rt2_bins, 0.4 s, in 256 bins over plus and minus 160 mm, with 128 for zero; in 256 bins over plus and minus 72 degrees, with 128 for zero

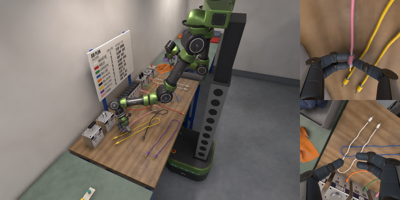R 361 -276 201, -15 -10 -98, -58 82 1, 26, tips 0 -22 129, 12 21 130, -12 21 130. L 452 506 11, 8 0 -100, -97 25 -7, 8, tips 0 14 128, 12 -11 130, -12 -10 130. Base. Camera -95 1185 969, 34 -71 -62, -91 -41 -3

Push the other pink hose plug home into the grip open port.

0 128 128 128 128 128 128 202 128 128 128 128 128 128 128 128 128 131 108 165 136 116 114 252 128 128 128 128 129 127 128 129 127 128 128 128
